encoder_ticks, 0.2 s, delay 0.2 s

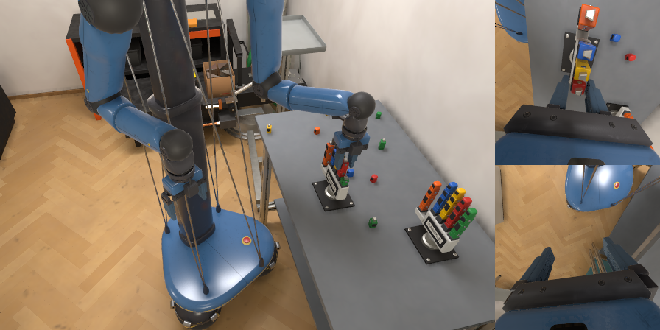R joints -5 -37 138 0 -101 5, 210 -205 990, 0 0 -100, 0 100 0, 94. L joints 8 -4 111 0 -108 -39, 407 261 976, 0 0 -100, 51 86 0, 33. Torso joints 839. Base. Camera 762 -500 1770, -50 48 -72, 68 73 1
1996,1626,3615,2048,903,2100,94,2136,2008,3314,2047,824,1609,33,839,0,0,2048

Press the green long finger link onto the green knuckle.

1994,1627,3614,2048,903,2101,94,2135,2013,3315,2048,816,1610,42,839,0,0,2048
